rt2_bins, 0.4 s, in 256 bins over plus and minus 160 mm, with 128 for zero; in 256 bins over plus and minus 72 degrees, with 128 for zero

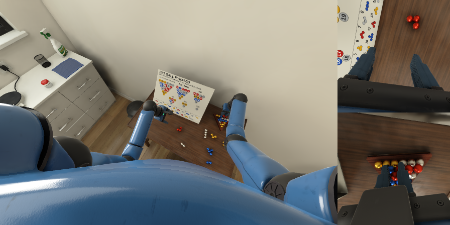R 588 -345 68, 7 2 -100, -5 -100 -3, 18. L 473 72 119, 21 -42 -88, -92 22 -32, 68. Base. Head 9 62. Camera 95 9 903, 47 7 -88, 15 -99 0

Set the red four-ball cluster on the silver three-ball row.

0 127 129 125 128 128 128 166 128 128 128 128 128 128 71 128 128 128 128 128
